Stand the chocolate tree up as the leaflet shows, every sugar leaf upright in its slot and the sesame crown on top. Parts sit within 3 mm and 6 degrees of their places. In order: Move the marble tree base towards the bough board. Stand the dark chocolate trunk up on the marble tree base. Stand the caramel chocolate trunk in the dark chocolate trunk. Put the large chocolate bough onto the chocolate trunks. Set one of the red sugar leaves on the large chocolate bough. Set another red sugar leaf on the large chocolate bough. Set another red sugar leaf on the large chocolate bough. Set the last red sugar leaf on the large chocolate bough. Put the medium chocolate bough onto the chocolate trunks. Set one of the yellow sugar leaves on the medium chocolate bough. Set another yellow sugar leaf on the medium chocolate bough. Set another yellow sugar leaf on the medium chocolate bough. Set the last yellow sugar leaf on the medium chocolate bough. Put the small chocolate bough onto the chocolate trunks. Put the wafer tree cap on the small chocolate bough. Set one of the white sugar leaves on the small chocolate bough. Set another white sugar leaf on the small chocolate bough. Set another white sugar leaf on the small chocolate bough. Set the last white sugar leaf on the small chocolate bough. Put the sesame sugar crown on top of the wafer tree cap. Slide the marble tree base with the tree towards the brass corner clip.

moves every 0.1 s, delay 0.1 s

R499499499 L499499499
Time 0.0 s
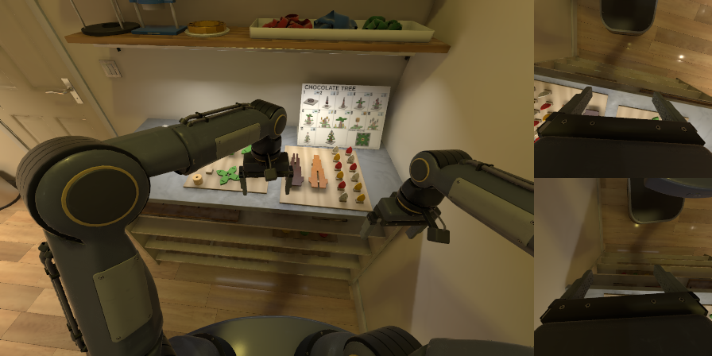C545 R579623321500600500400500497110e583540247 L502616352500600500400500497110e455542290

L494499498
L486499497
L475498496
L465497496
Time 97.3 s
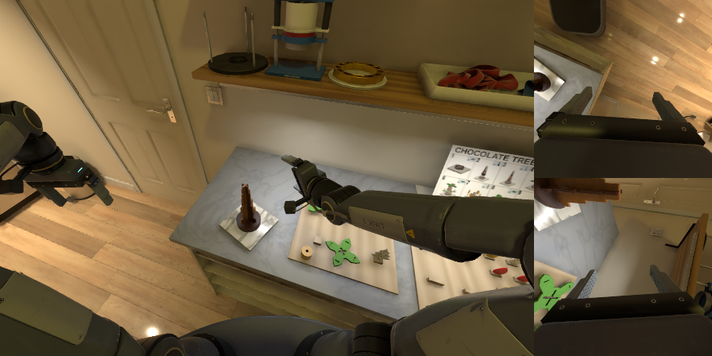C545 R521612369465540584465411528096e561534266 L385610337500600500400500497110e422540269

R512510502495513512500
R513510502495514512500
R513510501495514512500
R513510501494513512500
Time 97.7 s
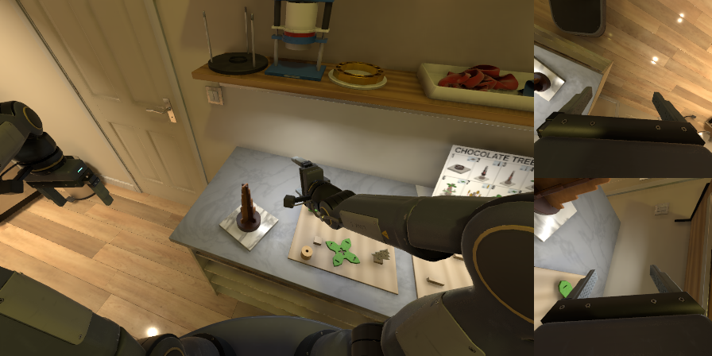C545 R526616370473541587485409539096e551534267 L385610337500600500400500497110e422540269

R513511502494513512500
R514511503494513513500
R513511502495513512500
R514511501495513512500
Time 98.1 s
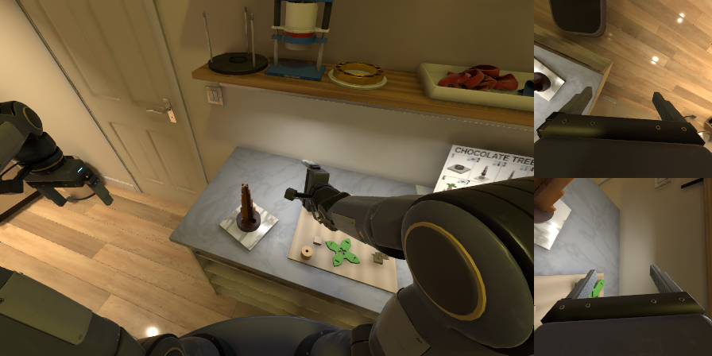C545 R532621371483546587513413548096e540535269 L385610337500600500400500497110e422540269

R514511501495513512500
R514511502494513512500
R513512502495513512500
R513513503496513513500
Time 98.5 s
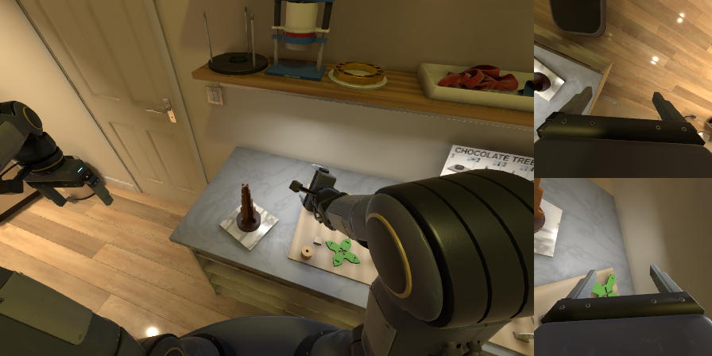C545 R537626373492550586538422550096e534537273 L385610337500600500400500497110e422540269

R514514505497513513500
R516515508499514512500
R516515509500514512500
R516515509500514512500
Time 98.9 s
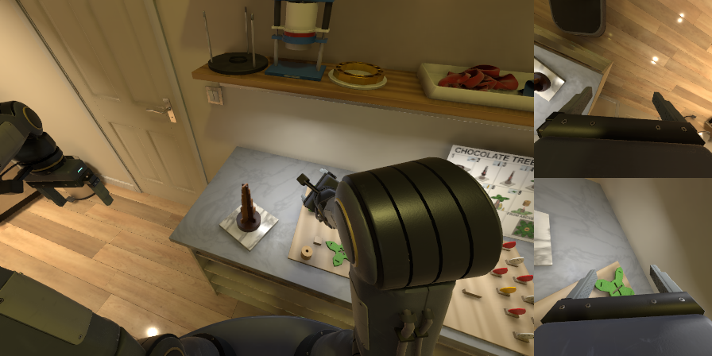C545 R543633376499552585560432542096e527541281 L385610337500600500400500497110e422540268

R516516509500514513500
R515516509500514513500e478518521
R514516509500514513500e478520520
R513515508500514512500e482519519
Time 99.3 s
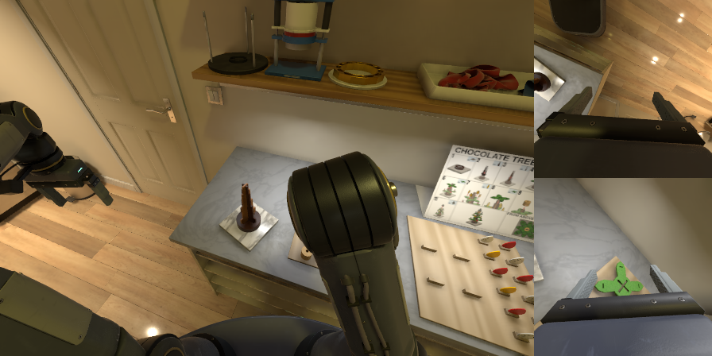C545 R549640380507553584579446528096e518548290 L385610336500600500400500497110e422540268

R515516508500514512500e485518520 L501499498
R515515507500513512500e489517519
R510509503500508507500
R504503500 L501499499
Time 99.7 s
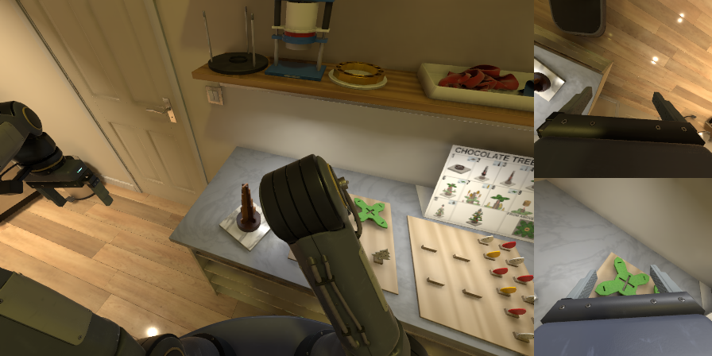C545 R554646383513555582590459513096e514554296 L385610336500600500400500497110e422540268

hold
hold
R507506503500506505500e500506508
R513513507500512511500e499512516
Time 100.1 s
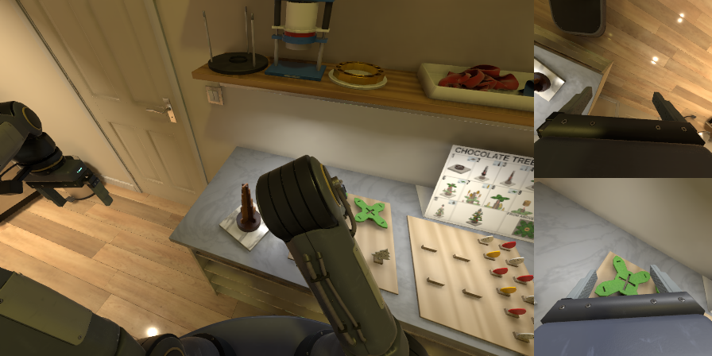C545 R555647384514555582592462510096e513556298 L385610336500600500400500497110e422540268

R515516509500514513500
R516515509500514513500
R516516508500514513500
R515516507500514512500
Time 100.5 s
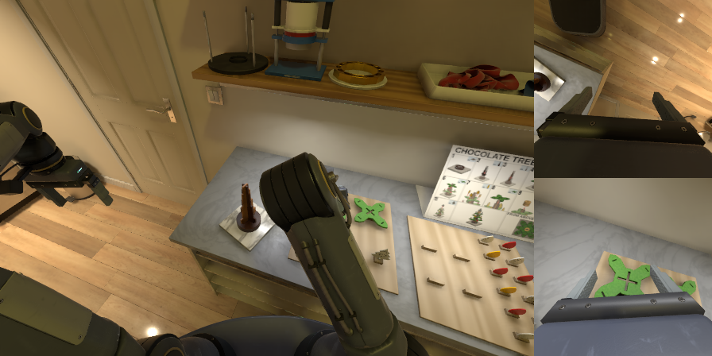C545 R561654388520559578597480490096e516560305 L385610336500600500400500497110e422540268

R514516507500514512500
R514515508500513512500
R511511505500510509500
R506506503500507506500e500507506
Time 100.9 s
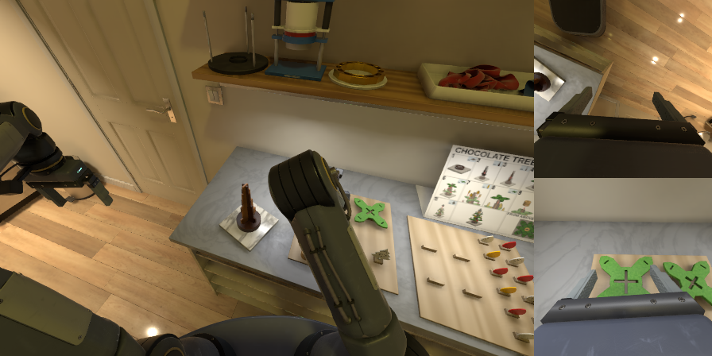C545 R566660391524563574596495473096e518563311 L385610336500600500400500497110e422540268

R502502501
R501500499
hold
hold
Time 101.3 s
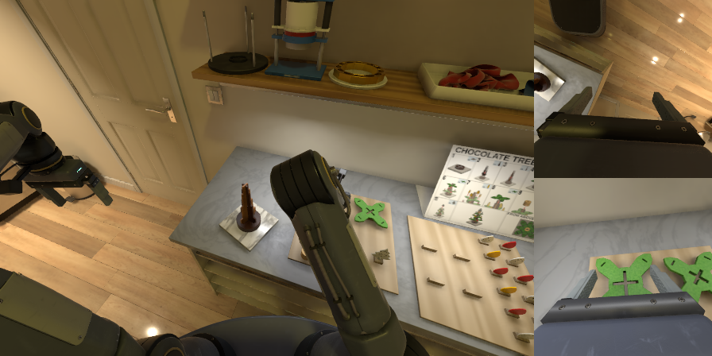C545 R568662392525564573594500467096e518565312 L385610336500600500400500497110e422540268

hold
R501502500
R501504500
R501505499e495508504
R501505499
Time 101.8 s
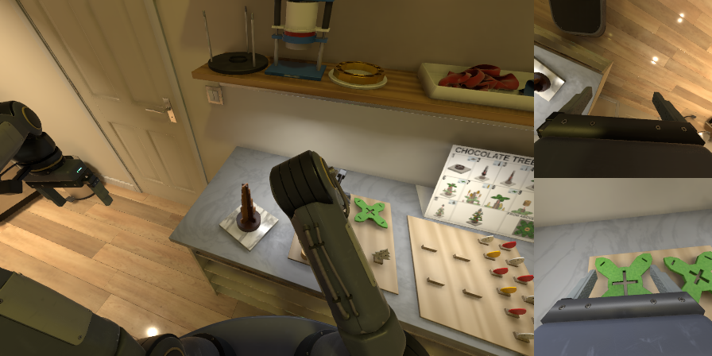C545 R568663392525564573594500467096e518566313 L385610336500600500400500497110e422540268

R501505499
R502505499e495509504
R502506499
R501505499
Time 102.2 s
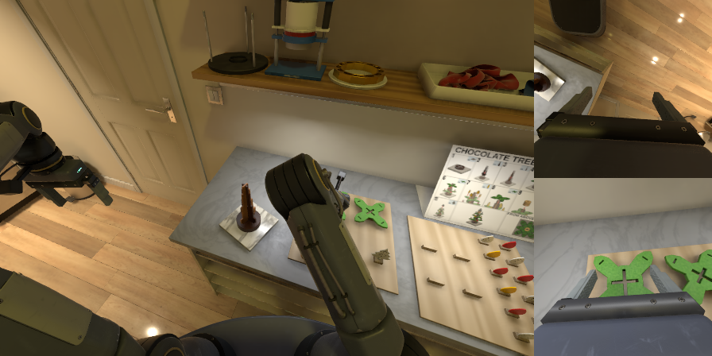C545 R568665392525564572594500467096e515570314 L385610336500600500400500497110e422540268

R501505499e495509504
R501505498501499500500
R501505499e494510503
R502505498
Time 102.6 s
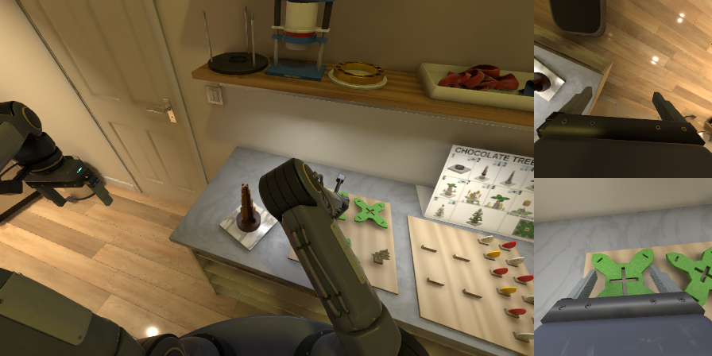C545 R568668392525563573595500468096e512574316 L385610336500600500400500497110e422540268

R502505499e495509503
R502505499
R501505499e494510503
R501505499
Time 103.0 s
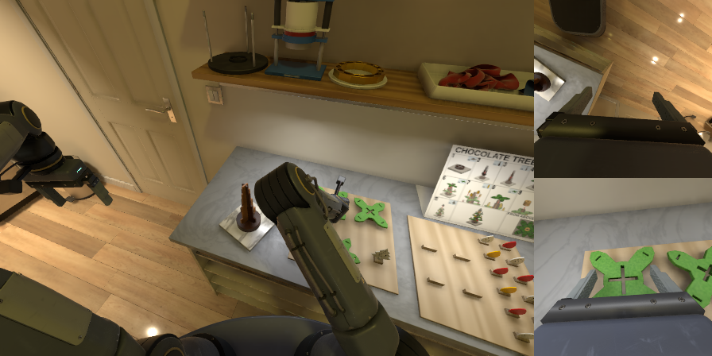C545 R569670392525563573595500468096e510577317 L385610336500600500400500497110e422540268

R501505499e495510503
R501506499
R501506499e495510503
R501505499e494511502
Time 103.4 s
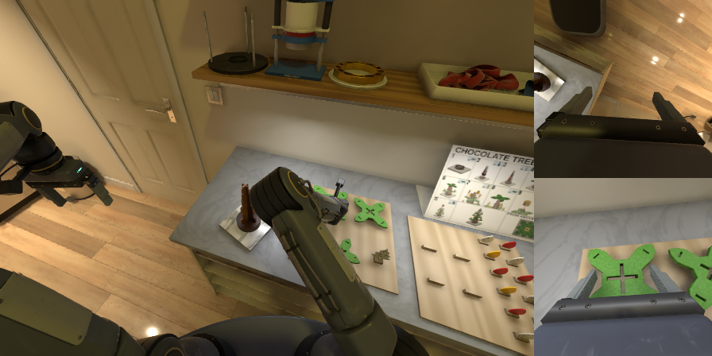C545 R569673392525563573595500468096e508581318 L385610336500600500400500497110e422540268

R501504499e493511501
R500503499
hold
hold
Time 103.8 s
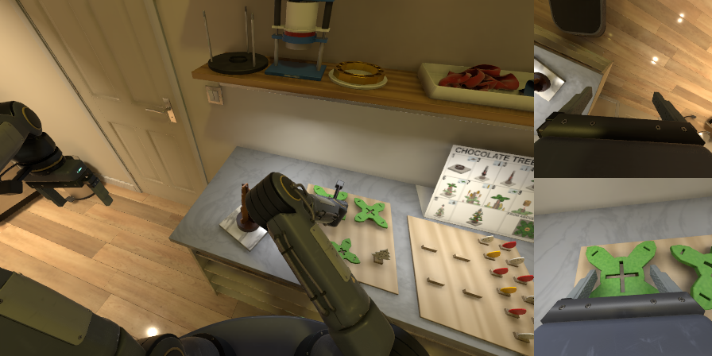C545 R569675392525563573595500468096e506584318 L385610336500600500400500497110e422540268

hold
hold
hold
R502499500
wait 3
R500500499500500500495e498503500
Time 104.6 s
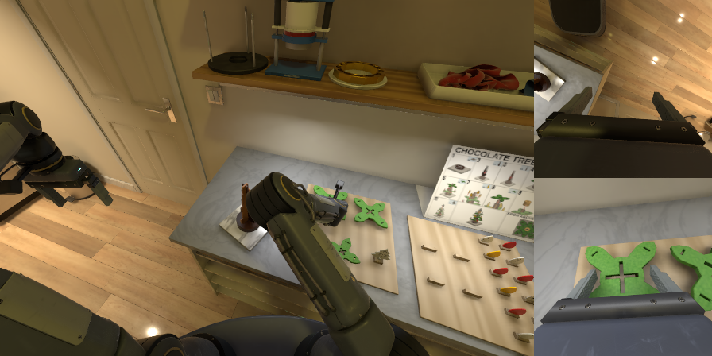C545 R569675392525563573595500468096e506584318 L385610336500600500400500497110e422540268

R499500499e495505499
hold
R500499499500500501495
hold
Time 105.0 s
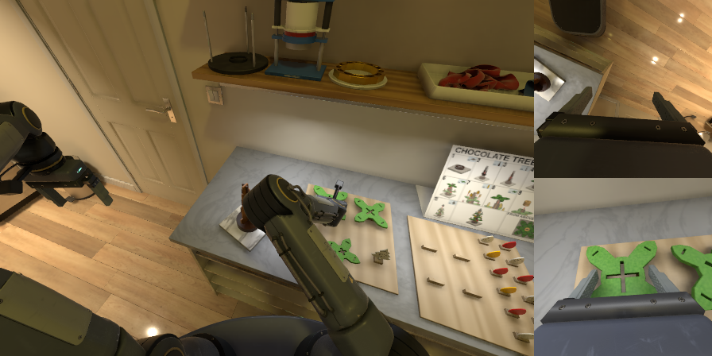C545 R568675392525563573595500468086e505585318 L385610336500600500400500497110e422540268

hold
hold
hold
R501500499500500500493
hold
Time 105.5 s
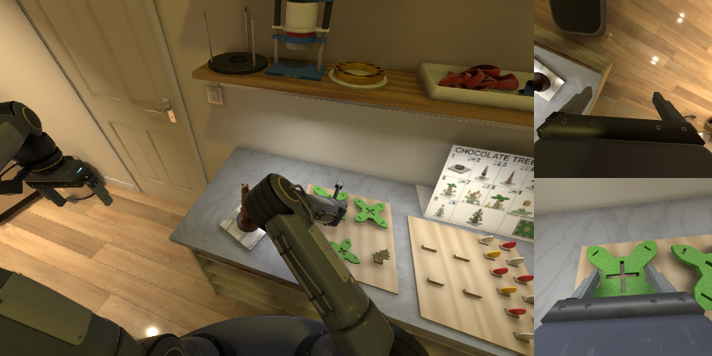C545 R568675392524564573595501468080e506584318 L385610336500600500400500497110e422540268

R501500499500500500493
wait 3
R501500499500500500493
R501500499500500500504
hold
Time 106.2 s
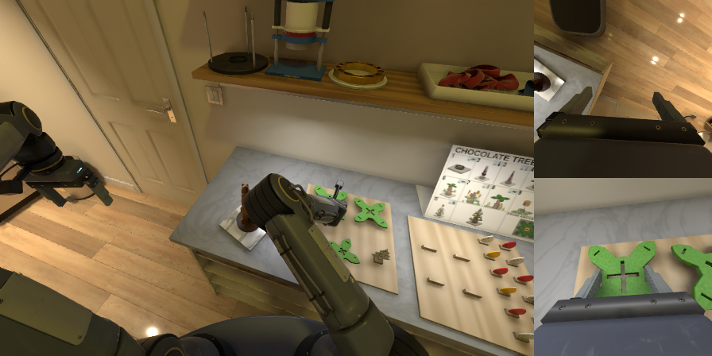C545 R568675392524564573595500468076e506584318 L385610336500600500400500497110e422540268

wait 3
R501497499e496503499
R501494498
R500490498e496498495
R501488498
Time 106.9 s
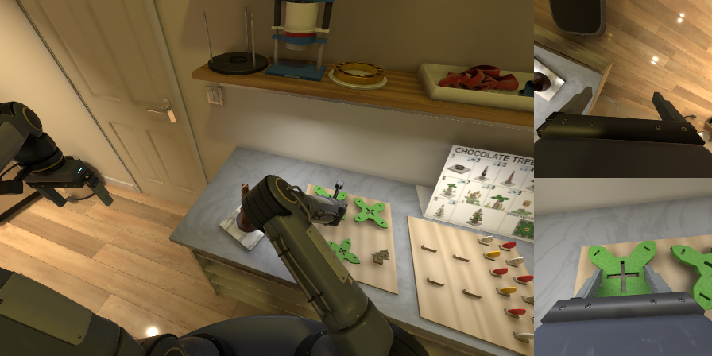C545 R568674392524564573595500468076e504585317 L385610336500600500400500497110e422540268

R501487498
R501487497
R500489497
R500492499
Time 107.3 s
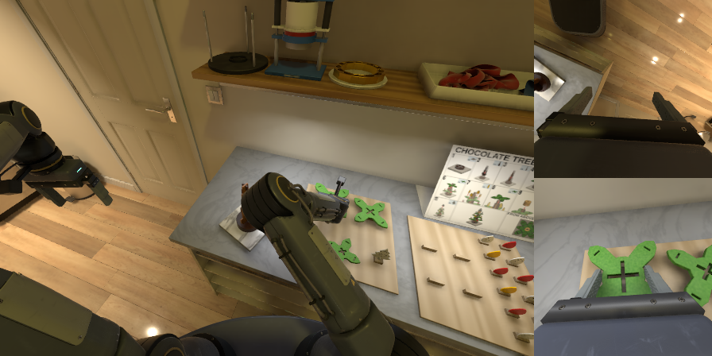C545 R568668391524564573595500468076e505579314 L385610336500600500400500497110e422540268

hold
hold
hold
R498494497501498500500
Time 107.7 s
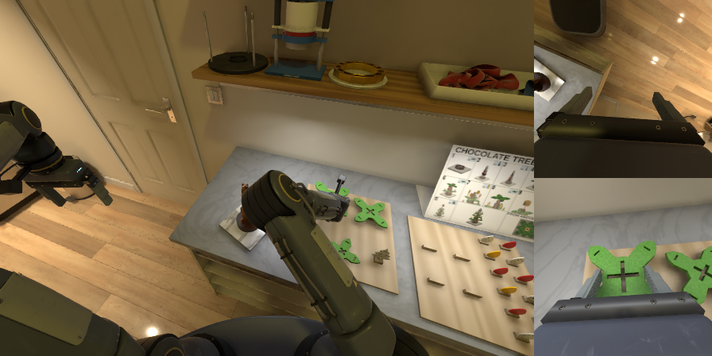C545 R568667391524564573595500468076e505579314 L385610336500600500400500497110e422540268

R495487494501496500500
R491480492500494500500
R488476490500493500500
R487472488500492500500e504473479
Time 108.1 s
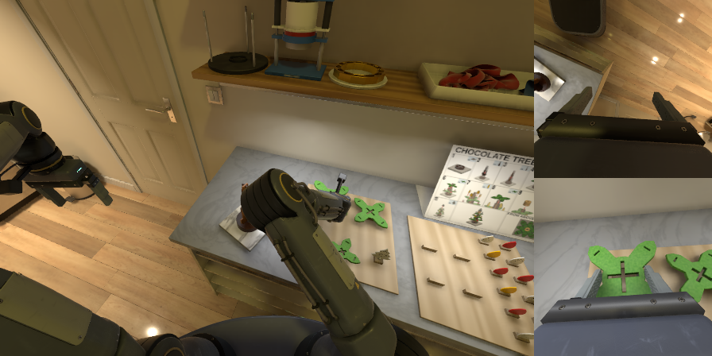C545 R565661389520563575597500475076e506571309 L385610336500600500400500497110e422540268

R487471487500492500500
R487471488500492500500
R488471490500492500500
R487471491500491500500
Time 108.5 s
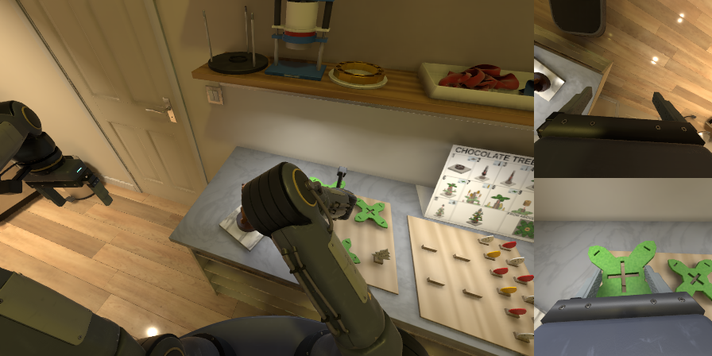C545 R559649384511564576599500486076e510558298 L385610336500600500400500497110e422540268

R488472490500491500500
R488472489500492500500
R487472489500492500500e521474471
R485474490500491500500
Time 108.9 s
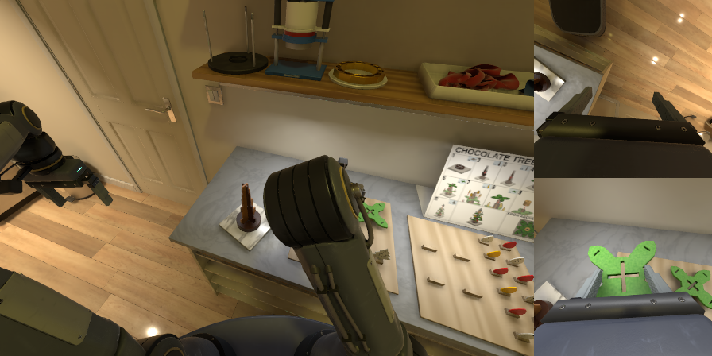C545 R553637380501564577600500499076e519546286 L385610336500600500400500497110e422540268

R482475491500490500500
R477479492500489501500
R472483493501488501500
R469486493501487500500e511493484
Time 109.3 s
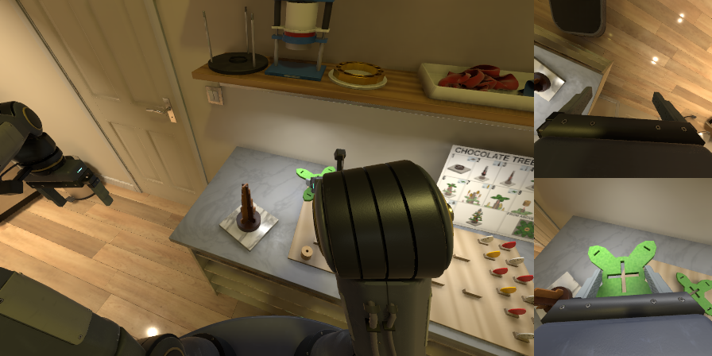C545 R544628377489564576599500514076e529539276 L385610336500600500400500497110e422540268

R469487493500487500500
R469486493500487500500
R469486492500487500500e506497489
R468487492500486500500
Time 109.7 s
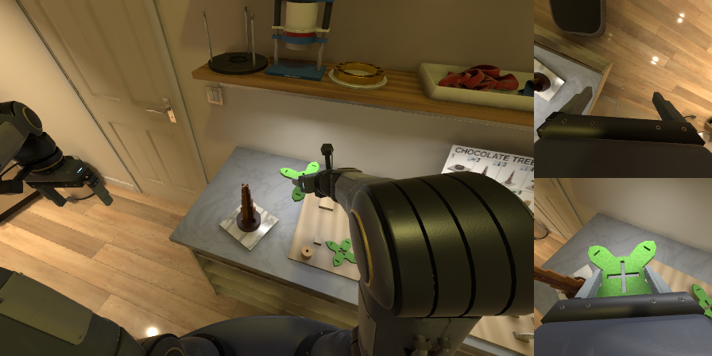C545 R531623374475564573594499533076e533537270 L385610336500600500400500497110e422540268

R470488492500487500500
R470489492500487501500
R469491493500488501500e496501497
R468495495500489500500
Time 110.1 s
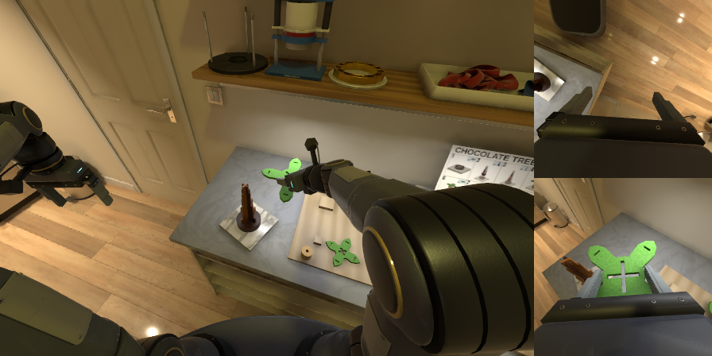C545 R519618371463564567588500548076e534536268 L385610336500600500400500497110e422540268

R467499496500490500500
R466501496500490500500
R467503496501490500500
R469502496501490501500e489504507
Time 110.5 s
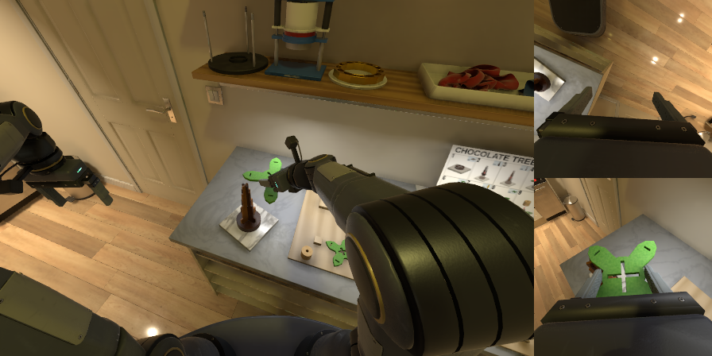C545 R502618370452564560578499563076e530538269 L385610336500600500400500497110e422540268

R468502495500490501500
R468501496500490500500
R470502496500491500500
R477501497500493500500
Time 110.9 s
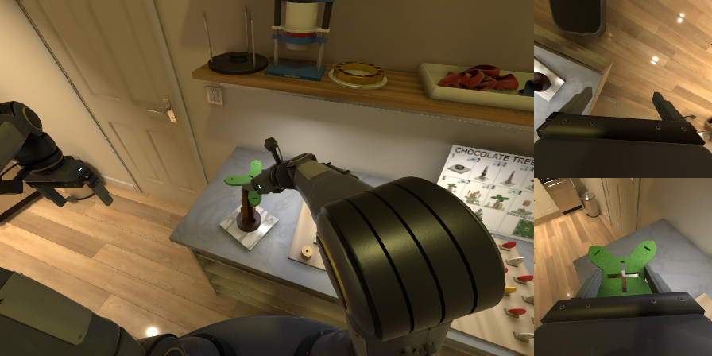C545 R490619368444564553569500572076e526539271 L385610336500600500400500497110e422540268

R486500498500496500500
R495499498
R499499498500499501500
R501499499
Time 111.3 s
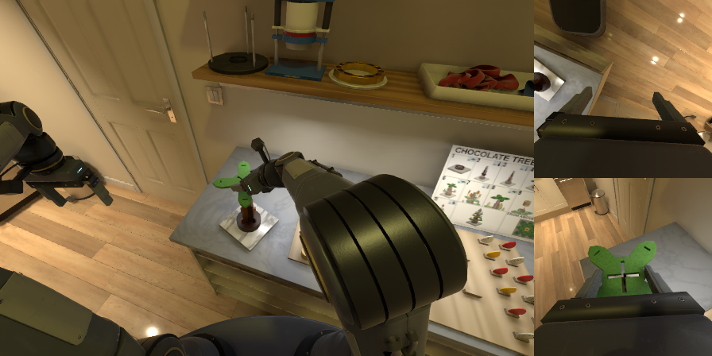C545 R483620368441564549564500577076e523540273 L385610336500600500400500497110e422540268

hold
hold
hold
R501500499
R502502500
